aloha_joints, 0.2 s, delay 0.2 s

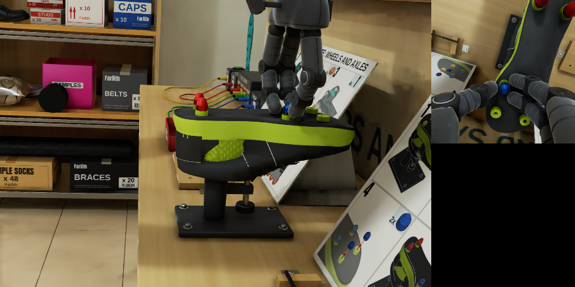R joints 152 25 -132 102 -71 50 51, 698 -173 210, 0 0 -100, -24 97 0, 15, tips 0 -20 176, 15 19 178, -15 18 178. Torso joints 326. Base. Camera 473 -968 359, 14 96 -26, 99 -13 7
[2.647, 0.434, -2.305, 1.785, -1.239, 0.878, 0.891, 0.10, 0.000, -0.020, 0.176, 0.015, 0.019, 0.178, -0.015, 0.018, 0.178, 0.326, 0.000, 0.000, 0.000]

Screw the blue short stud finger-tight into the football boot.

[2.706, 0.381, -2.414, 1.795, -1.107, 0.926, 0.107, 0.10, 0.000, -0.020, 0.176, 0.015, 0.019, 0.179, -0.015, 0.017, 0.177, 0.326, 0.000, 0.000, 0.000]
